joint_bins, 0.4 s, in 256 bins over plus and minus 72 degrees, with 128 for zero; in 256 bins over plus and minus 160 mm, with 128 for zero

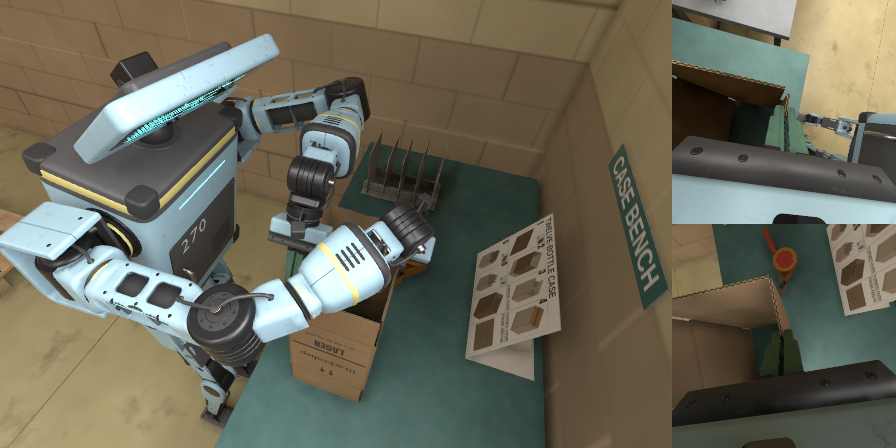R joints 107 10 -82 63 110 -77 -37, 546 47 436, 0 50 -87, 100 1 0, 3. L joints 118 15 -90 105 108 -61 0, 356 -97 439, 0 -49 -87, -100 -1 1, 3. Torso joints 507. Base. Camera 569 -507 1070, -21 66 -72, 94 33 4

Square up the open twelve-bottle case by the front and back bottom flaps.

128 128 128 128 127 128 129 92 128 128 128 128 127 128 128 93 128 128 128 128
